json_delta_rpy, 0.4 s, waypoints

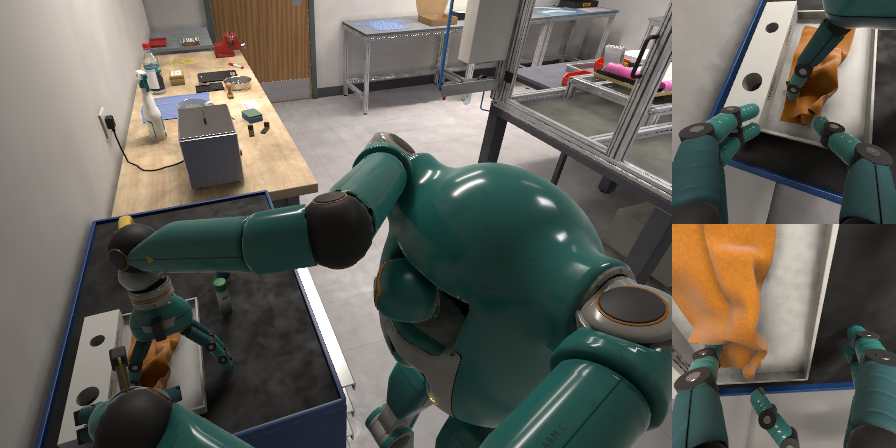R 494 -158 24, 2 26 -97, -98 20 3, 126, tips 0 -75 145, 12 74 147, -12 74 146. L 572 -113 63, 15 -67 -73, -98 1 -21, 55, tips 0 39 146, 12 -34 147, -12 -33 147. Base. Camera 472 309 619, -42 -69 -60, -85 53 -1

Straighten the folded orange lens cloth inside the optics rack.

{"right": {"position": {"x": -0.1, "y": 0.0, "z": -0.6}, "rotation": {"roll": 0.1, "pitch": 0.3, "yaw": 0.0}, "thumb": {"thumb_x": 0.0, "thumb_y": 1.7, "thumb_z": 0.7}, "index": {"index_x": 0.0, "index_y": -0.8, "index_z": -0.4}, "middle": {"middle_x": 0.0, "middle_y": -0.4, "middle_z": -0.2}}, "left": {"position": {"x": -21.1, "y": -3.7, "z": -3.3}, "rotation": {"roll": 4.5, "pitch": 3.9, "yaw": -3.7}, "grip": 0.26, "thumb": {"thumb_x": 0.0, "thumb_y": -13.6, "thumb_z": 0.1}, "index": {"index_x": 0.0, "index_y": 9.8, "index_z": 0.0}, "middle": {"middle_x": 0.0, "middle_y": 9.7, "middle_z": 0.0}}, "base": {"forward": 0.2, "left": -0.3, "turn_left": 0.0}}
